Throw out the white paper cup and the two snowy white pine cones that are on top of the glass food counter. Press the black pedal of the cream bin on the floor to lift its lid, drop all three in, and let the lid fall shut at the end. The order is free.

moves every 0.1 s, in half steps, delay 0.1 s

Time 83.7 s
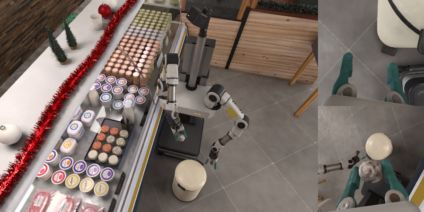C552 R543803420537586465409527468043e522708497 L618925423493592461420519558071e652806456

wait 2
R499502503 L499504503
R499512503e500514500 L499512503e500514500
R498524501e500526500 L500522500e501524497
R498534501e500538500 L500534500e501534497
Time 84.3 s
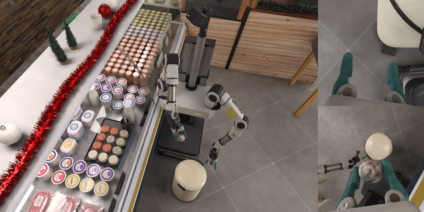C552 R543804420537586465409527468043e522709497 L618926423493592461420519558071e651808456

R498542501e501542497 L500542500e498544501
R499552503e502546492 L498552501e495552503
R499550503e502544492 L500550500e497550502
R499544503e501542497 L498544501e498544501
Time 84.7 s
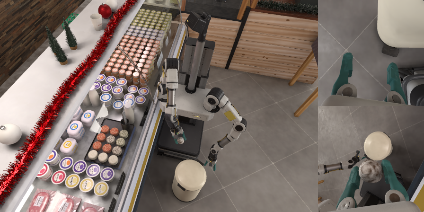C552 R543812420537586465409527468043e523717496 L618934423493592461420519558071e651817456

R499540503e500542500 L500538500e500540500
R498536501e499540503 L500536500e502538499
R498538501e500542500 L501538502e502540499
R499540503e500542500 L501540502e500542500
